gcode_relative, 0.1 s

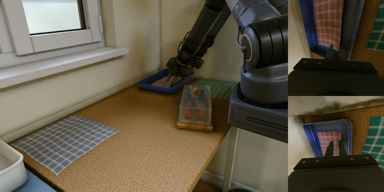R 590 -258 47, 50 6 -86, -86 -11 -50, 17. L 561 -61 48, 50 6 -87, -86 -11 -50, 17. Base. Camera -67 794 397, 64 -67 -37, -73 -68 -4

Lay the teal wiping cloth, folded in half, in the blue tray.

T1 G91 G1 X-6.5 Y-0.4 Z11.1
T2 G91 G1 X-6.1 Y-1.7 Z10.6
